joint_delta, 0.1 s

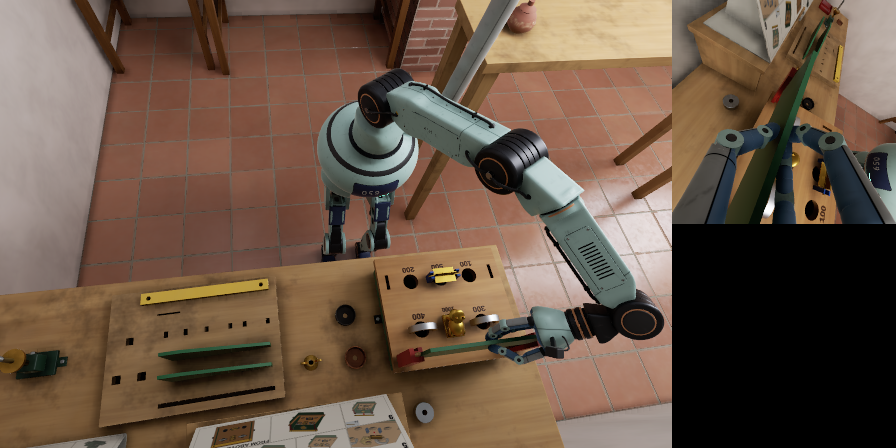R joints -28 57 44 134 -100 30, 598 127 1072, 0 -76 -64, -100 -1 1, 3, tips 0 -13 146, 6 4 144, -6 4 144. Torso joints 302. Base. Camera 664 -277 1870, -42 12 -90, 13 99 7

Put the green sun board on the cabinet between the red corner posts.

R501512515503521520506t500525484i493483491m507483492 B500500500
